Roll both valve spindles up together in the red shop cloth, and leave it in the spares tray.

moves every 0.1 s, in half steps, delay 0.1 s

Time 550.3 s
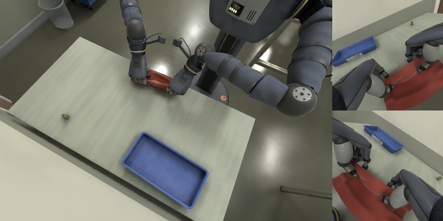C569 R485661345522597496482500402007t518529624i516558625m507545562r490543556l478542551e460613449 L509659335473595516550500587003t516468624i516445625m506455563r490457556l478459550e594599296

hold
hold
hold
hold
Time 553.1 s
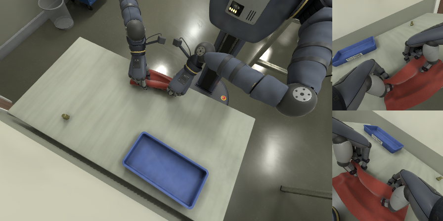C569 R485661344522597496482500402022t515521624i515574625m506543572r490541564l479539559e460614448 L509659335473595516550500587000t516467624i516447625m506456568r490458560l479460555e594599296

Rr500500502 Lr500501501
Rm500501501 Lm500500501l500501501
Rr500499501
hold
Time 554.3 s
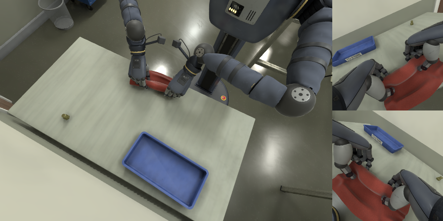C569 R485661344522597496482500402012t515528623i516565624m506544569r490540562l479540556e460614448 L509660335473595516550500587023t515480624i515427625m506457574r491460565l478461559e594599296

Rt500500501i500501500r500501498l500501498 L500502500
Rm500500501r500501500l499500500 Lt500499500
Ri500499500r500501501l500500501 Li500501500
Rm500500503r500500502l500499502
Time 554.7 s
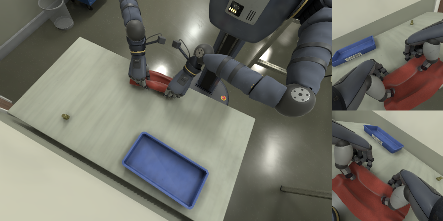C569 R485661344522597496482500402014t515527624i515568625m506543569r490541561l478540555e460614448 L509661335473595516550500587023t515480624i515426625m506457574r490460566l478461559e594600296

Ri500499500r500500502l501499502
Ri500498500m500500502r500500502
Rm500500502r500500502l500500501
Rl500500501
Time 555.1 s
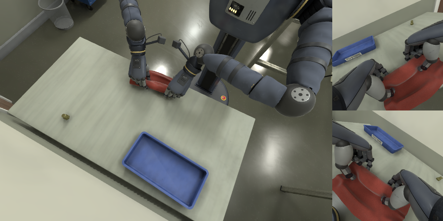C569 R485661344522597496482500402015t515526625i515569626m506543571r490541563l479539557e460614448 L509661335473595516550500587023t515479624i515427625m506457574r490460566l478461559e594600296

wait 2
Rm500500501
Rt500501500r500500501l500500501 Lt500506500i500495500
R500498500t500496500i500501500 L502498500
R500492502t500491500i500507500m500500501r500499501
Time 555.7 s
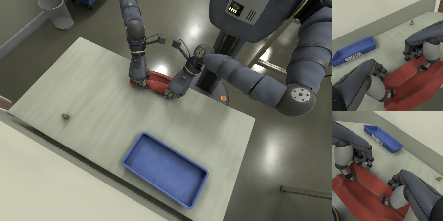C569 R485661344522597496482500402016t515525625i515570626m506543573r490541565l478539559e460614448 L509661335473595516550500587029t515483624i515423625m506457574r490460566l478461559e594599296

R500484502t500490500i500509500m500500502r500499501l500500501 L500496500
R500478500 L500494500
R498472500t500496500
R498472500 L500496500
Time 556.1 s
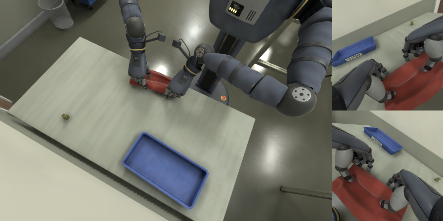C569 R485657344522597496482500402030t515516625i515578626m506543575r490540566l478539560e459612448 L509660335473595516550500587031t515485624i515422625m506457574r490460566l478461559e594599296

hold
R500496500
hold
hold
R489496515504510499500t500495500i500505500
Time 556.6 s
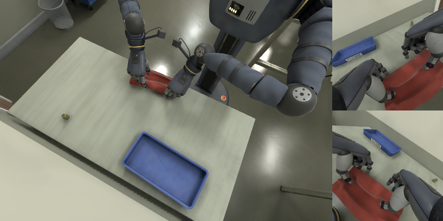C569 R485655344522597496482500402031t515515625i515579626m506543575r490540566l478539560e459611448 L509660335473595516550500587031t515485624i515422625m506457574r490460566l478461559e594599296

R480490529508520498500t500486500i500514500
R475488536510524498500t500479500i500521500
R473490537510526498500t500479499i500521498
R472492533510526498500t500486498 L500500500500502502500
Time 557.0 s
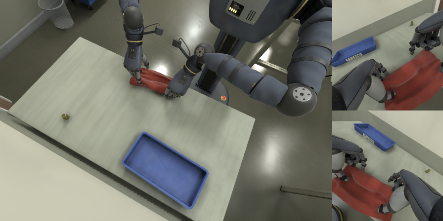C569 R480653351523597498466507406063t515494625i515601625m506543575r490540566l478539560e459606454 L509659335473595516550500587031t515485624i515422625m506457574r490460566l478461559e594599296

R474494530510524498500 L498500500503504503500
R477494528510522498500 L498500500503508505500
R479494527510520498500 L498500500502510508500
R482496520506516499500 L496502501505512511500
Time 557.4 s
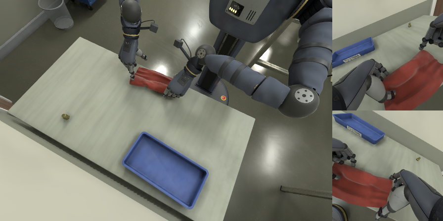C569 R474651358525597501450514414071t515488623i515604624m506543575r490540566l478539560e459601458 L508659335470594519554501584031t515485624i515422625m506457574r490460566l478461559e596599295

R485500514503514497500 L492504502505514513500
R488506509503510495500 L490504500505516515500
R487510507500508492500 L489504498508518517500
R493518504497506488500 L492502500508518519500
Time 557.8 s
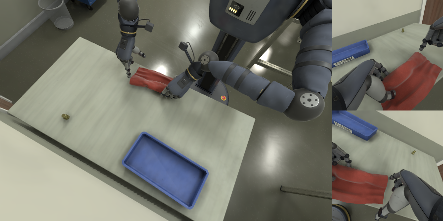C569 R471652360529596500444517419071t515487623i515604624m506543575r490540566l478539560e459599460 L506660336463589527564503577031t515485624i515422625m506457574r490460566l478461559e602602293

R496526501495504489500 L492502502506518519500
R500526500 L492502502506518517500
R502522500 L492504500505516515500
R502514500 L494502499504510509500
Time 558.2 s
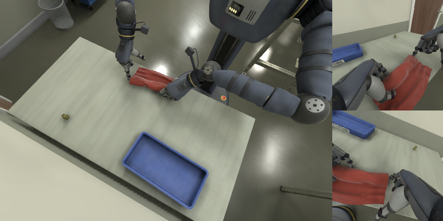C569 R471657360534594498443519420071t515487623i515604624m506543575r490540566l478539560e460600461 L504660336456582536573509568031t515485624i515422625m506457574r490460566l478461559e609605292

R502504500
hold
hold
hold
hold
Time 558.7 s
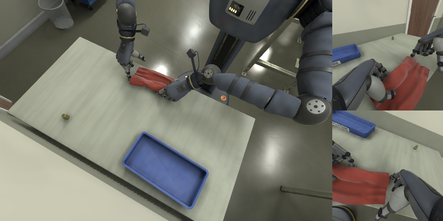C569 R472658360533594498443518420071t515487623i515604624m506543575r490540566l478539560e460600461 L503660336456582537574509567031t515485624i515422625m506457574r490460566l478461559e609606292

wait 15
R498502502495496495500 L500500500500496498500
R497504505488492490500 L502500502499494494500
R495504507485490489500 L500500502496492493500
R497504507485490489500 L498498502496492493500
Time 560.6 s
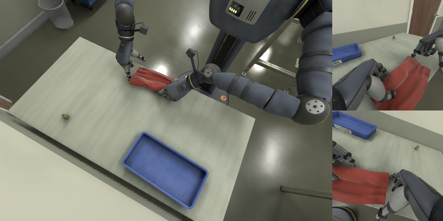C569 R471658361538592494447516417071t515487623i515604624m506543575r490540566l478539560e460597464 L504660336457583535572508569031t515485624i515422625m506457574r490460566l478461559e607605292

R495504505486490491500 L498498502496492491500
R497506503486492491500 L498498500496490491500
R498504502488492492500 L498498500496490491500
R500502502490494494500 L498498500496488491500
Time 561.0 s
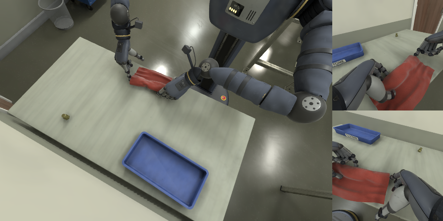C569 R471659361545588488454511412071t515487623i515604624m506543575r490540566l478539560e461593466 L503660336460587530567505574031t515485624i515422625m506457574r490460566l478461559e603603293

R500502502492496493500 L498498502496488491500
R502504502495496495500 L500500502497490488500
R504502499495496497500i501503499 L500498500497490488500
R506500499495496497500 L500498500496490491500
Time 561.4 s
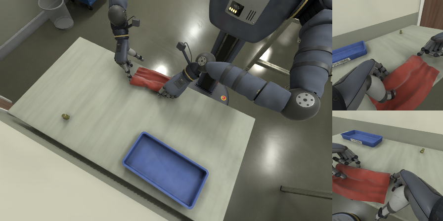C569 R471660361549586485458508410071t515487623i515604624m506543575r490540566l478539560e461593467 L503660336465590525561502579031t515485624i515422625m506457574r490460566l478461559e597602295

R506500499495496497500 L498498502496490491500
R506500499495498497500 L500498502496490491500
R508502498 L500498502496490491500
R508502498498498498500 L500500502496490493500
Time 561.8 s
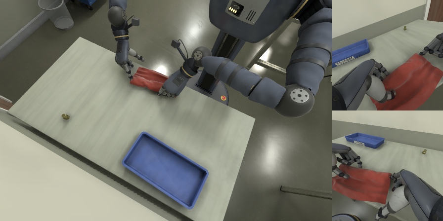C569 R472660361551584483460505409072t515488623i515606624m506543575r490540566l478539560e462593467 L503660336469593520555500584031t515485624i515422625m506457574r490460566l478461559e592600297

R510500498 L498500502496492493500
L498500500498494492500
R504500499 L498498500499496496500
hold
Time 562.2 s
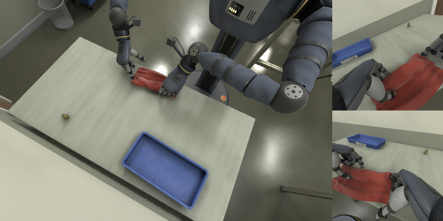C569 R474660361552584482461505408072t515488623i515606624m506543575r490540566l478539560e462593467 L503660336474595516550499586031t515485624i515422625m506457574r490460566l478461559e589600298

R502498500 L502500500
Ri500501499
hold
hold
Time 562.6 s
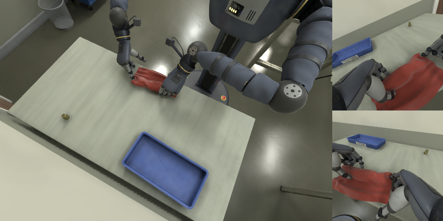C569 R474660361552584482461505408071t515488623i515604624m506543575r490540566l478539560e462593467 L503660336473595516550499587031t515485624i515422625m506457574r490460566l478461559e589600298

hold
hold
hold
Ri500503499
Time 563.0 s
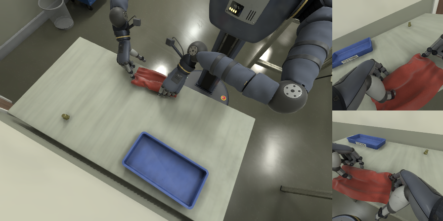C569 R474660361552584482461505408070t515488623i515603625m506543575r490540566l478539560e462593467 L503660336473595516550499587031t515485624i515422625m506457574r490460566l478461559e589600298

hold
hold
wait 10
R491500504t501508502i500497501
R481498506t501517501i500488501
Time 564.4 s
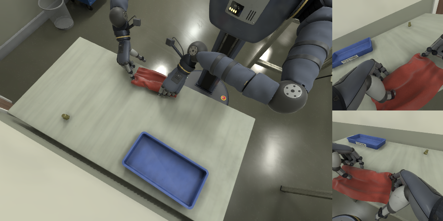C569 R473660361552584483461505408069t515489623i515603625m506543575r490540566l478539560e462593467 L503660336473595516550499587031t515485624i515422625m506457574r490460566l478461559e589600298

R481496506t500515501i500488501
R487490505t500511500i500489500
R492478502501496504500t500504500i500497500
R496468499502490510500t500516500i500485500m500500498r500501498l501500498
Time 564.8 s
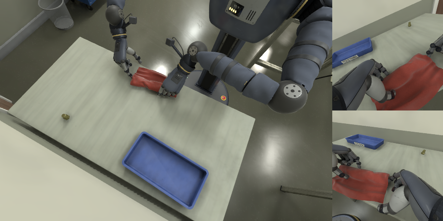C569 R470658362551584483462505408045t515506625i515589626m506543575r490540566l478539560e462591468 L503660336473595516550499587031t515485624i515422625m506457574r490460566l478461559e589600298

R500468498503488514500t500503500i500499500m500501500r500501500l501500500
R502474498503488516500t500514499i500488499m500500498r500500499l500500499
R507484494503488514500t500493500i500505500m500500501r500500501l500500501
R510494490501488514500i500504500
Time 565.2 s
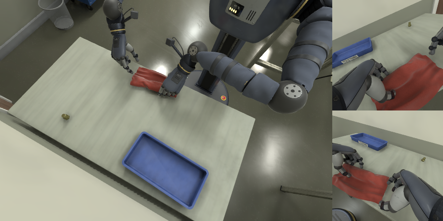C569 R470652362543590490470503405030t515516624i515580626m506543573r491540565l479539559e461591467 L503660336473595516550499587031t515485624i515422625m506457574r490460566l478461559e589600298

R512498481501490514500
R515500474503492514500
R519500467503492514500
R522500462501492514500
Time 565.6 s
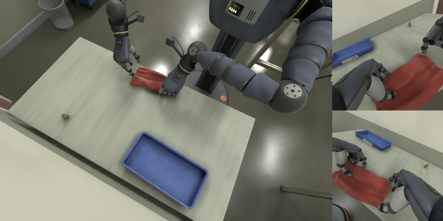C569 R473652356534594494477502403043t515507625i515586626m506543574r491540566l479539559e460598463 L503660336473595516550499587031t515485624i515422625m506457574r490460566l478461559e589600298

R524500462501492512500e491536461
R526500461501494512500
R524500460501496512500
R523500464500496510500
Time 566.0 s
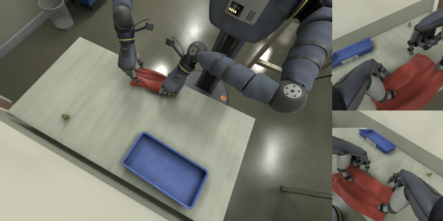C569 R477653348525597496481500402043t515507625i515586626m506543574r491540566l479539559e459606453 L503660336473595516550499587031t515485624i515422625m506457574r490460566l478461559e589600298

R514500479
R505500493
hold
hold
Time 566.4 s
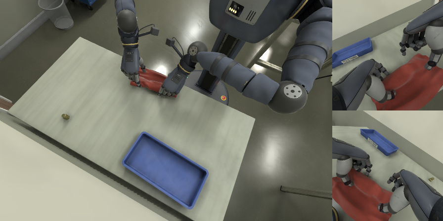C569 R479653345523597496482500402043t515507625i515586626m506543574r491540566l479539559e458609450 L503660336473595516550499587031t515485624i515422625m506457574r490460566l478461559e589600298

R500508502500502500500 L500502500
R502516502500506498500
R502520502499508496500 L500502500
R500520502499508496500 L500502500
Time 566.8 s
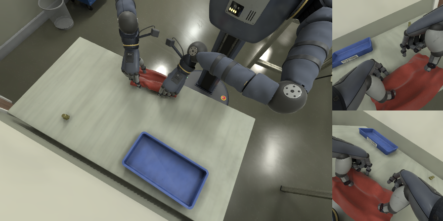C569 R479655345524597495479500402043t515507625i515586626m506543574r491540566l479539559e459610451 L503660336473595516550499587031t515485624i515422625m506457574r490460566l478461559e589600298

R500520500500508498500 L500504500
R500518500500506498500 L500504500
R500516500 L500504500
R500514500500502500500 L500504500
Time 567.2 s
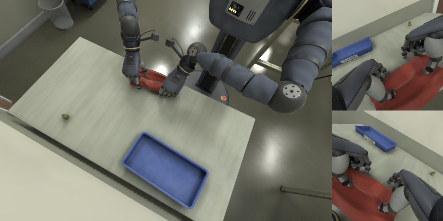C569 R479659345525597493474500403043t515507625i515586626m506543574r491540566l479539559e460611451 L503661336473595516550499587031t515485624i515422625m506457574r490460566l478461559e589600299

R500512498 L500504500
R500510500 L500504500
R500508500
R500506500 L500506500
